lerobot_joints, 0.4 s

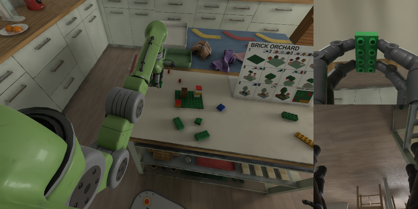R joints 52 -16 44 89 123 135 68, 306 -528 824, 3 -21 -98, 99 12 0, 126, tips 18 -74 147, 18 74 147, -18 74 147, -18 -74 147. L joints 6 23 77 11 59 -146 61, 601 252 997, 0 0 -100, -99 -14 0, 27, tips 19 22 146, 18 -21 146, -18 -21 146, -18 22 146. Torso joints 671. Base. Head 24 52. Camera 102 29 1511, 56 25 -79, 40 -92 0
{"right_j1.pos": 52.0, "right_j2.pos": -16.0, "right_j3.pos": 44.1, "right_j4.pos": 88.9, "right_j5.pos": 123.3, "right_j6.pos": 135.2, "right_j7.pos": 68.1, "right_grip.pos": 100, "right_thumb_x.pos": 18.4, "right_thumb_y.pos": -73.9, "right_thumb_z.pos": 146.7, "right_index_x.pos": 18.4, "right_index_y.pos": 73.7, "right_index_z.pos": 146.7, "right_middle_x.pos": -18.4, "right_middle_y.pos": 73.7, "right_middle_z.pos": 146.7, "right_ring_x.pos": -18.4, "right_ring_y.pos": -73.7, "right_ring_z.pos": 146.7, "left_j1.pos": 6.1, "left_j2.pos": 23.4, "left_j3.pos": 77.4, "left_j4.pos": 11.0, "left_j5.pos": 58.7, "left_j6.pos": -146.1, "left_j7.pos": 60.9, "left_grip.pos": 21, "left_thumb_x.pos": 18.6, "left_thumb_y.pos": 21.8, "left_thumb_z.pos": 146.3, "left_index_x.pos": 18.4, "left_index_y.pos": -20.9, "left_index_z.pos": 146.3, "left_middle_x.pos": -18.4, "left_middle_y.pos": -20.6, "left_middle_z.pos": 146.3, "left_ring_x.pos": -18.4, "left_ring_y.pos": 22.0, "left_ring_z.pos": 146.1, "t1.pos": 671.3, "forward.pos": 0.0, "left.pos": 0.0, "turn_left.pos": 0.0, "pan.pos": 23.5, "tilt.pos": 52.1}

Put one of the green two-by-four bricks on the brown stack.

{"right_j1.pos": 52.1, "right_j2.pos": -17.1, "right_j3.pos": 46.2, "right_j4.pos": 87.6, "right_j5.pos": 123.7, "right_j6.pos": 134.8, "right_j7.pos": 68.4, "right_grip.pos": 100, "right_thumb_x.pos": 18.4, "right_thumb_y.pos": -73.8, "right_thumb_z.pos": 146.7, "right_index_x.pos": 18.4, "right_index_y.pos": 73.6, "right_index_z.pos": 146.7, "right_middle_x.pos": -18.4, "right_middle_y.pos": 73.6, "right_middle_z.pos": 146.7, "right_ring_x.pos": -18.4, "right_ring_y.pos": -73.6, "right_ring_z.pos": 146.7, "left_j1.pos": -4.6, "left_j2.pos": 39.4, "left_j3.pos": 56.4, "left_j4.pos": 13.6, "left_j5.pos": 53.9, "left_j6.pos": -139.6, "left_j7.pos": 74.0, "left_grip.pos": 10, "left_thumb_x.pos": 18.6, "left_thumb_y.pos": 12.5, "left_thumb_z.pos": 143.4, "left_index_x.pos": 18.4, "left_index_y.pos": -7.1, "left_index_z.pos": 141.6, "left_middle_x.pos": -18.4, "left_middle_y.pos": -6.9, "left_middle_z.pos": 141.7, "left_ring_x.pos": -18.4, "left_ring_y.pos": 8.4, "left_ring_z.pos": 141.5, "t1.pos": 669.4, "forward.pos": 0.1, "left.pos": -0.1, "turn_left.pos": 0.0, "pan.pos": 23.7, "tilt.pos": 52.1}
